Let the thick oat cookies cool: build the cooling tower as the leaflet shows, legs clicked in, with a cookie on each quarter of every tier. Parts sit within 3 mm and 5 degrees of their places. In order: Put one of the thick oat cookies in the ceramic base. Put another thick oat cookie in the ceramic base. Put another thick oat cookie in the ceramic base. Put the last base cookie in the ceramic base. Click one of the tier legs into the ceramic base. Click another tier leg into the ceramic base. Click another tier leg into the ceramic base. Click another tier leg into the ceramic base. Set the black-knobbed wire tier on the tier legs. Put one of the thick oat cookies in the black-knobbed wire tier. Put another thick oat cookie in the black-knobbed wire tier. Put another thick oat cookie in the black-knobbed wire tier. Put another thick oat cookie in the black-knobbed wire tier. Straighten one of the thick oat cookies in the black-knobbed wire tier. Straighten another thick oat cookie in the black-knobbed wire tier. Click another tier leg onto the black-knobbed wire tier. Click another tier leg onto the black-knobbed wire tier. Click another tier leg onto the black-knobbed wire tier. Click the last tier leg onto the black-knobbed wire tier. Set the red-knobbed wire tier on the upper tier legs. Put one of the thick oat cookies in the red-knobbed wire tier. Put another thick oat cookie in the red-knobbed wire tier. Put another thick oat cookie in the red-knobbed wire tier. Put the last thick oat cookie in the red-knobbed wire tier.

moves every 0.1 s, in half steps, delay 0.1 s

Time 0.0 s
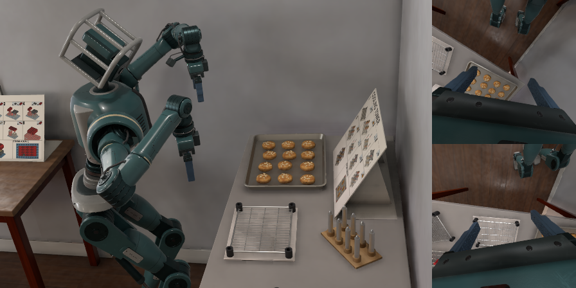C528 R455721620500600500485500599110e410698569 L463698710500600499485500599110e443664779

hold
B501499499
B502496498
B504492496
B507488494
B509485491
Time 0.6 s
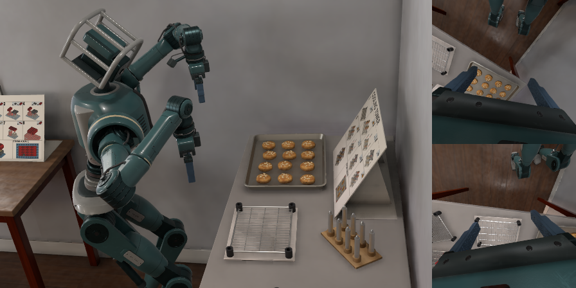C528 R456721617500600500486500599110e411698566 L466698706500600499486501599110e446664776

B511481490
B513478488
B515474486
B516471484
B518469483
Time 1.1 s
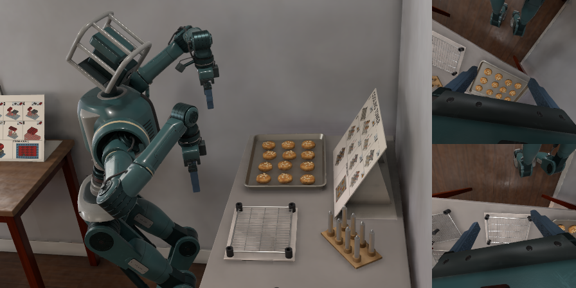C528 R461721601500600500491500600110e413698553 L475698690500600499491501600110e459664760

B519467482
B520465482
B520464481
B521463480
B521462479
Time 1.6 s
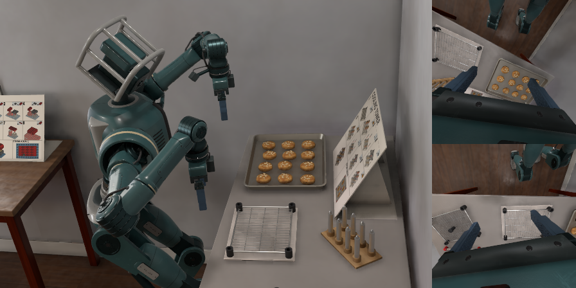C528 R467721577500600500498500600110e416698533 L487698665500600500498500600110e477664736

B521462479
B521462479
B522462479
B521463480
B520465481
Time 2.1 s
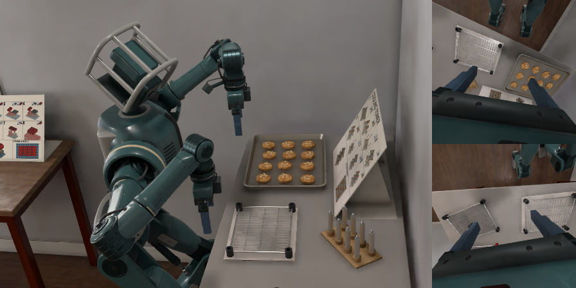C528 R472721551500600500506500600110e417698511 L499699637500600500506500600110e494664709

B519466482
B518469483
B517471484
B515473485
B513476487
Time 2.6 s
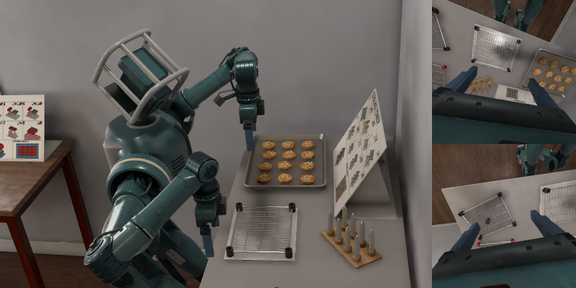C528 R474721529500600500513500599110e416698493 L506699613500600500513500599110e506664686

B511480489
B510484491
B508487493
B505491495
B503495497
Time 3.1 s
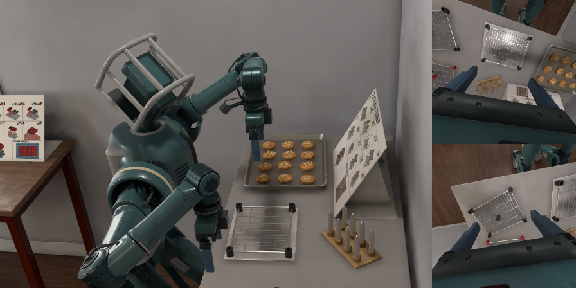C528 R474721518500600500516500599110e415698484 L510699601500600500516500599110e511664674

hold
hold
hold
hold
hold
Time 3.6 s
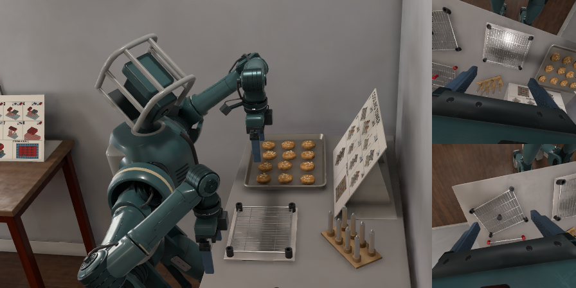C528 R474721518500600500516500599110e415698484 L510698601500600500516500599110e512664673

hold
E504500
E522498
E552495
E586492
E613490
E628489
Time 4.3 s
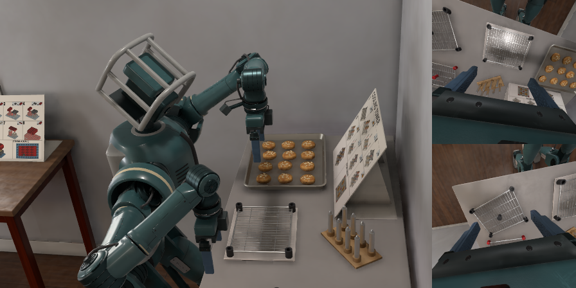C528 R474721518500600500516500599110e415698484 L510698601500600500516500599110e512664673

E629489
E613490
E584493
hold
hold
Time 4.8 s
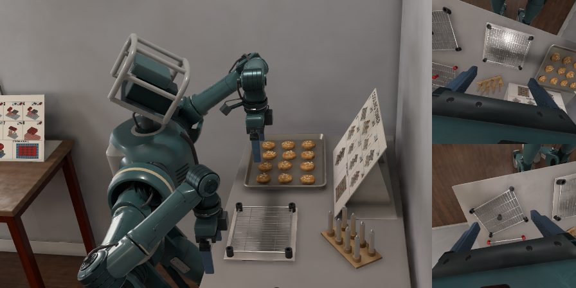C528 R474721518500600500516500599110e415698484 L510698601500600500516500599110e512664673

hold
hold
hold
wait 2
L499508512500498500500e496492516
Re500500500 L499516529500496500493e491488535
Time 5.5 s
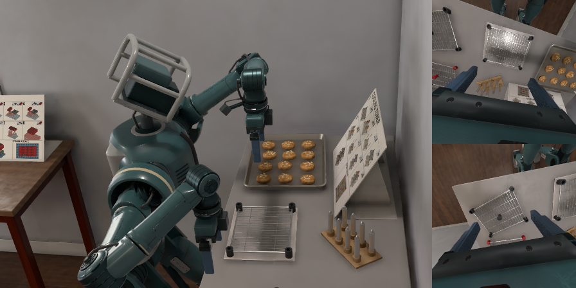C528 R474721518500600500516500599110e415697484 L510699601500600500516500599110e511663675

L502526550500490500500
L504538569500484500494
L503548581500480500500e495522585
Re500500500 L500550582500478500495
L502548583500476500500
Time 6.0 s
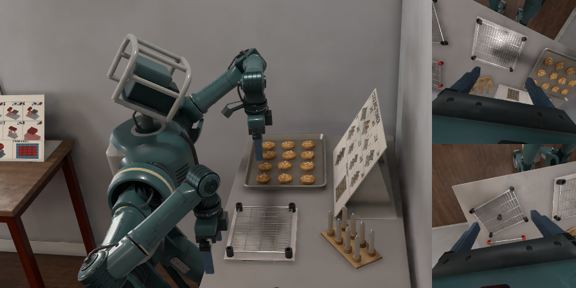C528 R474721518500600500516500599110e416698484 L510709618500600499503501600094e510667695

L504546585500474500495
L505546588501472502500
L506544586501470502494
L504546585500470500500e459534583
Re500500500 L501548587500470500495
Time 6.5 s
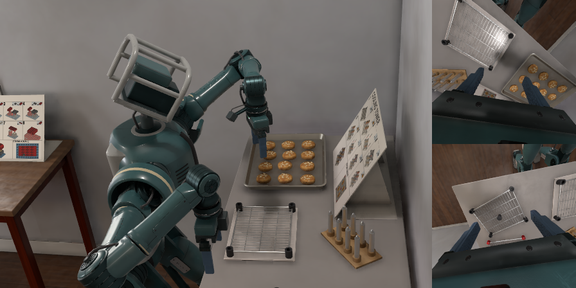C528 R474721518500600501516499599110e415697484 L511721642500600499476501597082e502678719

L501546587502472500500
L504546585502474500495
L504548585502474500500
L502552585500476500496
L504560575500480500500
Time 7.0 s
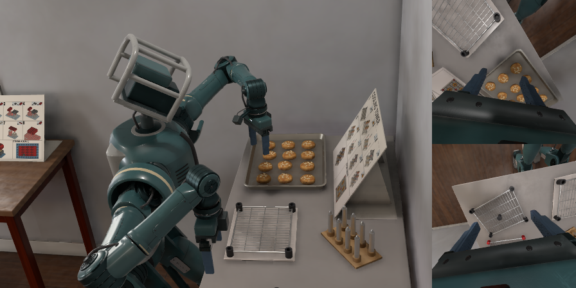C528 R474721518500600500516500599110e415698484 L512735666499600499452500588068e486691738

L505568563502482500500
L505574547502488499500
L503580532
L500574516500498500500
L499562506
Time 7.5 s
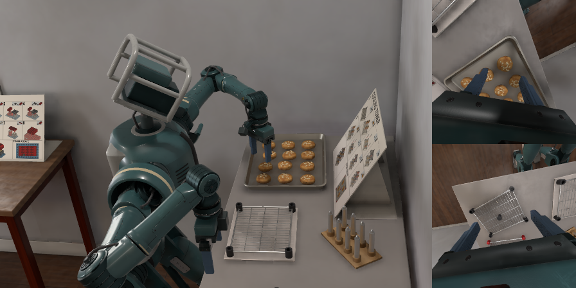C528 R474721518500600500516500599110e415698484 L513755680500600499442500582068e475700745

L500542500
L500524498
L500510498e502494499
Re500500500
hold
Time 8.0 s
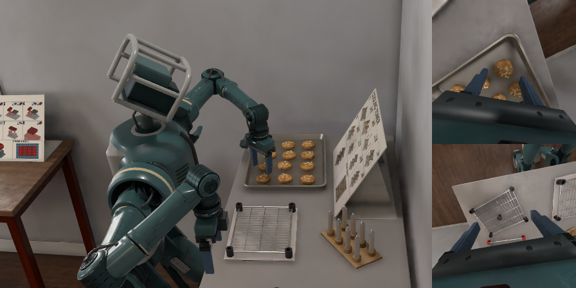C528 R474721518500600500516500599110e415697484 L513763680500600499442500581068e476701744

hold
L502508500
L502518500
L501530502
L501538502
